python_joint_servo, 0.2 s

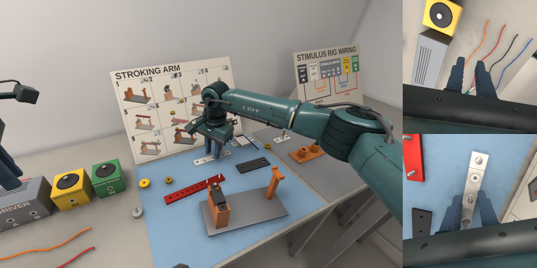R joints 83 17 -88 66 -96 88 -85, 563 -91 880, 0 0 -100, 72 69 0, 26. L joints 119 71 -100 120 106 -100 -12, 364 307 1041, 0 0 -100, -88 -48 0, 19. Torso joints 361. Base. Head -6 37. Camera 116 -9 1302, 79 -8 -60, -10 -100 0
right.servo_j([1.455, 0.305, -1.527, 1.150, -1.669, 1.533, -1.489])
right.gripper.move(0.026)
left.servo_j([2.072, 1.245, -1.744, 2.086, 1.857, -1.750, -0.214])
left.gripper.move(0.019)
torso.move(0.361)
base.move(0.000, 0.000, 0.000)
head.move(-0.100, 0.650)

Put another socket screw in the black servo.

right.servo_j([1.455, 0.306, -1.527, 1.151, -1.669, 1.533, -1.490])
right.gripper.move(0.000)
head.move(-0.101, 0.650)
